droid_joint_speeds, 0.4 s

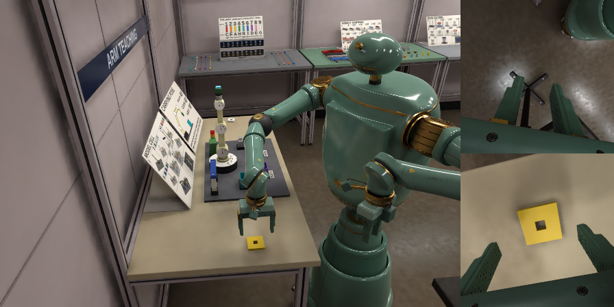R joints 83 3 -93 63 -129 97 -35, 521 9 916, 0 1 -100, 92 -39 -1, 94. L joints 113 75 -107 135 127 -106 15, 333 306 1049, -1 0 -100, -98 -21 1, 33. Torso joints 366. Base. Camera 971 773 1727, -37 -78 -50, -89 45 -5

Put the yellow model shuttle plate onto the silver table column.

[-0.03, -0.02, -0.01, -0.05, 0.00, -0.03, -0.01, 0.15, 0.00, 0.01, 0.00, 0.00, 0.00, 0.00, -0.01, 0.70, 0.000, 0.000, 0.000, 0.000]
